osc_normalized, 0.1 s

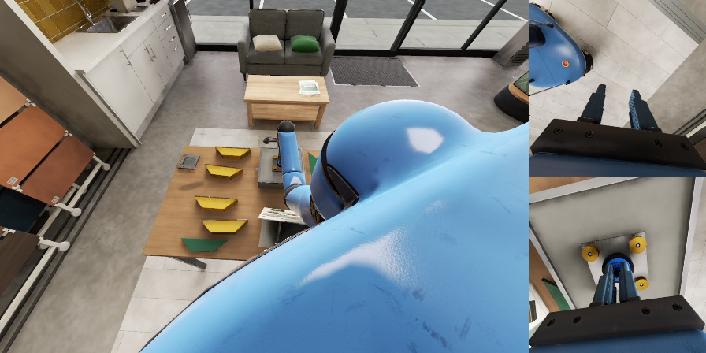R 470 -508 95, 1 0 -100, 72 -69 0, 12. L 90 532 33, 0 0 -100, 38 93 0, 40. Base. Camera 83 -46 854, 41 -36 -84, -66 -75 0

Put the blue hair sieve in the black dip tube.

[0.000, 0.000, 0.000, 0.000, 0.000, 0.000, 0.37, 0.000, 0.000, 0.000, 0.000, 0.000, 0.000, 0.15, 0.000, 0.000, 0.000]
